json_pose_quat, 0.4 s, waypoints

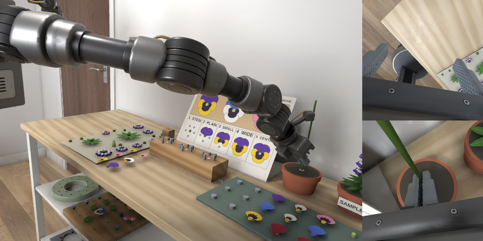R 486 -911 94, 55 -49 -68, -67 -75 0, 4. L 583 214 316, 0 0 -100, 34 -94 0, 110. Base. Camera -349 -842 399, 89 37 -26, 40 -92 6
{"right": {"position": [0.486, -0.911, 0.094], "rotation": [0.141, 0.857, -0.327, 0.372], "gripper": 0.004}, "left": {"position": [0.583, 0.214, 0.316], "rotation": [0.000, -0.985, -0.172, 0.000], "gripper": 0.110}, "base": [0.000, 0.000, 0.000]}

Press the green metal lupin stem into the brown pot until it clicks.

{"right": {"position": [0.487, -0.912, 0.095], "gripper": 0.030}}
